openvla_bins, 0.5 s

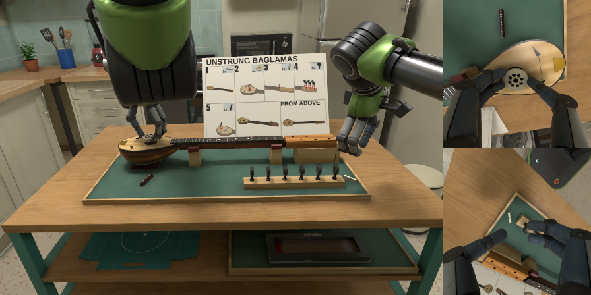R 307 7 634, 5 90 44, -75 32 -57, 30, tips 0 -24 130, 12 23 131, -12 23 131. L -205 -38 787, 5 90 44, -92 -14 37, 35, tips 0 25 145, 12 -26 147, -12 -27 147. Base. Camera 1289, -5 -90 -44

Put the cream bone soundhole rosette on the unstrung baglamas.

128 128 128 128 128 128 59 128 128 128 128 128 128 128 128 128 129 131 130 128 128 128 41 128 128 128 128 128 128 128 128 128 128 128 128
